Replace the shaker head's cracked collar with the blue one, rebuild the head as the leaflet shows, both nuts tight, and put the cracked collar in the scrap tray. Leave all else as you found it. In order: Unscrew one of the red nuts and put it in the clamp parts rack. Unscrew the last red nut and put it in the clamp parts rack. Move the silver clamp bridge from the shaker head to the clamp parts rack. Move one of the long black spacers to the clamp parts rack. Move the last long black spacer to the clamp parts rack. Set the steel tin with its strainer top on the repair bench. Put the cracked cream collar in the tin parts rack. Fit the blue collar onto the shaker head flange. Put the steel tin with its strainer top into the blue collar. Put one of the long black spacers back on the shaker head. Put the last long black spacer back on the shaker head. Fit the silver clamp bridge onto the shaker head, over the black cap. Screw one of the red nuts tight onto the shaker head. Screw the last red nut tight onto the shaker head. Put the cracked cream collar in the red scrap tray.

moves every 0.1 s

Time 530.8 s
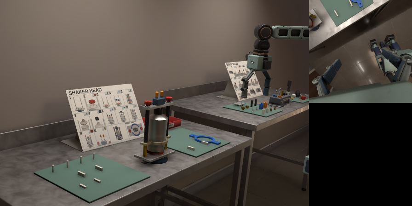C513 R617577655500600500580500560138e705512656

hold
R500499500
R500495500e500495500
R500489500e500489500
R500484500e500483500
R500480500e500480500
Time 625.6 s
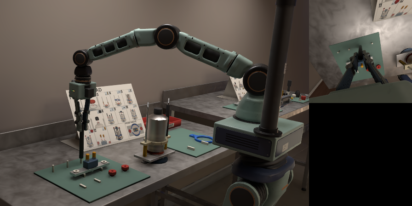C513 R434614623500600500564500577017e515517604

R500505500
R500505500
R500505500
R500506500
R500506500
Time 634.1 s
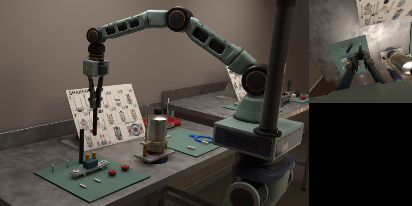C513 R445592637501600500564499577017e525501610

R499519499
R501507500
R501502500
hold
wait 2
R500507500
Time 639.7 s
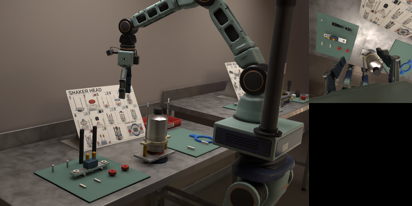C513 R477581646499600500508500600112e550477613

R549498511499482499500
R549501510500482499500
R550500510500482499500
R547500509500483499500
R543500509500485499500
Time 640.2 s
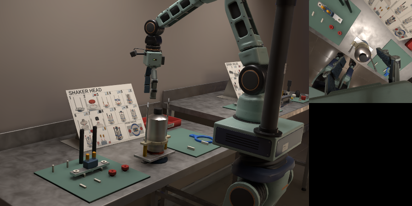C513 R504581652499600500475500597112e567468612

R533500507500489499500
R522500505500492499500
R512501502
R504500501500499499500
hold
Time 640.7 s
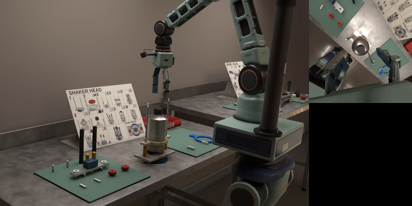C513 R512581654500600500465500594112e573465610

hold
hold
hold
R500509500
R499520501
R499535501
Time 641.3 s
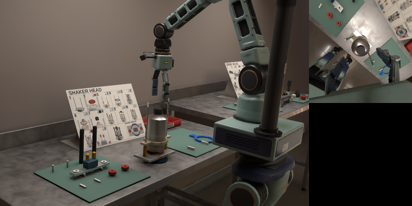C513 R512585654500600500465500594112e571466612

R499545501
R500551500
R500549500
R500542499500500501500
R501532500
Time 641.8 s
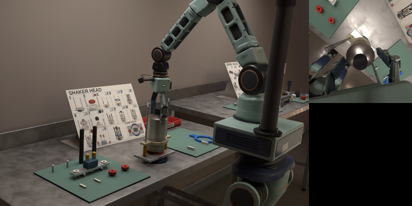C513 R511610654501600500465501594112e561475622

R501521500
R500511500
R500504500
hold
hold
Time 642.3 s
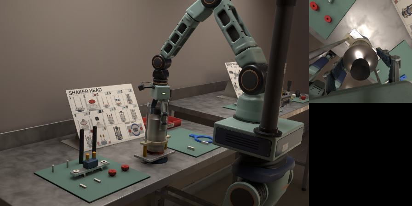C513 R512616654500600500465500594112e559478625

R499499500500500500460
R499500500500500500460
R500501500500500500460
hold
hold
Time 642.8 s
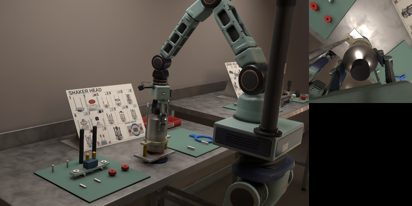C513 R512616654500600500465500594090e559478625

hold
hold
hold
R500491500
R500479500
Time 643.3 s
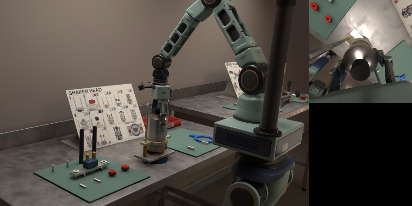C513 R512615654500600500465500594089e560477624

R499462500
R499450501
R496453504
R491463508
R478480519
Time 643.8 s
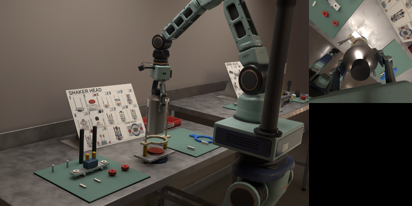C513 R510593656500600500465500594089e567470617

R467493529
R461503535
R459505536
R461509534
R465517530
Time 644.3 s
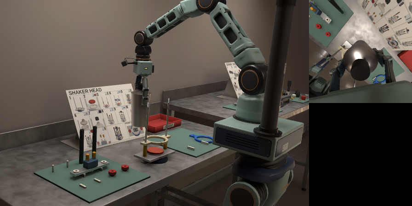C513 R491593671501600499465501594089e554484629

R477532520
R489545510
R496551503
R499550500
R500540500
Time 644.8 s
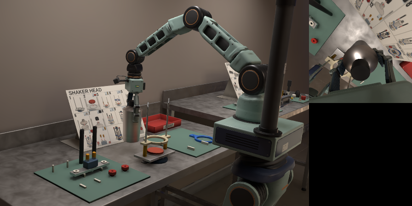C513 R482615678500600499465501594089e544500637

R501530499
R501518499
R501509499
R500503500
hold
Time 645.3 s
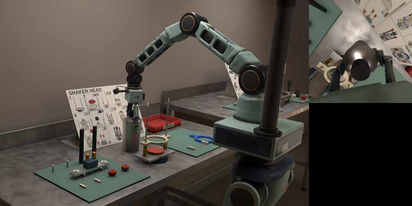C513 R483627678500600500465500594089e542505639

hold
R500501500500500500522
hold
hold
hold
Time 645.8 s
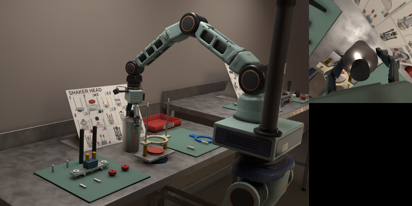C513 R483627678500600500465500594112e542505639

hold
hold
R500495500500500500512
R500487500
R500474500
R500460500
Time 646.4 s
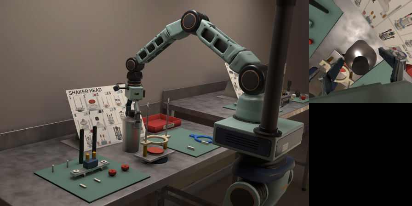C513 R483621678500600500465500594124e543502638

R501453500
R501451500
R506462494
R515476486
R526488477
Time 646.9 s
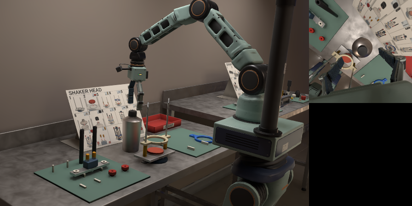C513 R486600675500600500465500594124e551489632

R534495471
R538499467
R538500466
R535503468
R530508474
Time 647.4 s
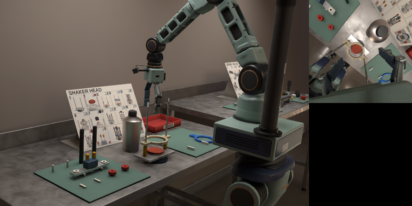C513 R504599660499600501465499594124e563474621

R521520482
R510535492
R503546498
R500550500
R500547500
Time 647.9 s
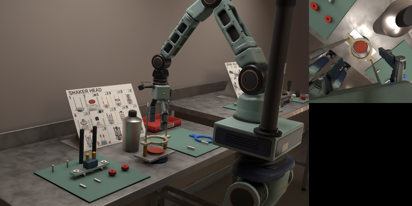C513 R512616654500600500465500594124e558479626

R500538500
R500526500
R500515500
R500506500
hold
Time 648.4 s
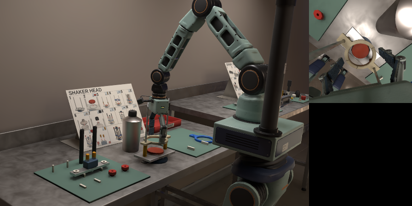C513 R512631654500600500465500594124e552487631

hold
R500500500500500500476
hold
R500501500
hold
